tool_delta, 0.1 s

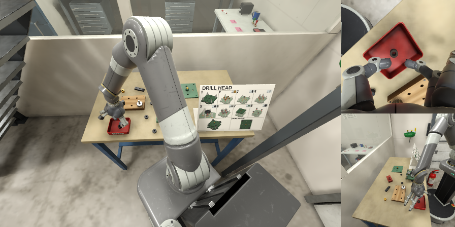R -333 743 457, -16 99 -5, -78 -9 62, 30, tips 0 -28 158, 30 124 157, 0 26 161, -30 123 159. Base. Head -36 55. Camera 795, 0 82 57, 100 0 0

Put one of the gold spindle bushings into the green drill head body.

R473529490502500498502t500499500i500500500m500501500r500502498 B500500500
